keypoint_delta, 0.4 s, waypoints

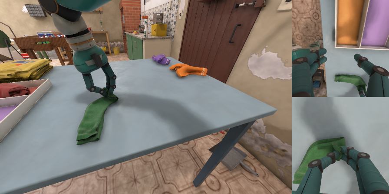R -139 188 318, 13 98 17, 62 -21 76, 0, tips 0 -10 146, 12 6 147, -12 6 148. L -345 117 107, 0 100 0, -29 0 96, 69, tips 0 44 145, 12 -43 147, -12 -43 147. Base. Head -17 34. Camera 235, 0 57 82, 100 0 0

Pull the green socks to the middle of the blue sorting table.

R487520485510497511514491518t500510495i500491496m500489495 L500500500501499496500499505t500500500i500500500m500499500 B500500500 E500499
